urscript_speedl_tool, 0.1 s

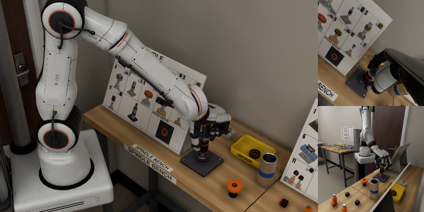R 155 979 1129, 2 100 3, 58 -4 81, 51, tips 21 30 177, 34 103 178, 9 103 178, -14 57 93, -31 56 84. Base. Camera 1078, 0 60 80, 100 -1 0

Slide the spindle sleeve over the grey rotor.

speedl(in_tool([-0.002, 0.010, -0.103, 0.00, 0.00, 0.00]), a=5)
rq_move(135)
set_thumb([0.000, -0.025, 0.000])
set_index([0.000, 0.025, 0.000])
set_middle([0.000, 0.025, 0.000])
set_ring([0.000, 0.000, 0.000])
set_little([0.000, 0.000, 0.000])
set_base([0.000, 0.000, 0.00])
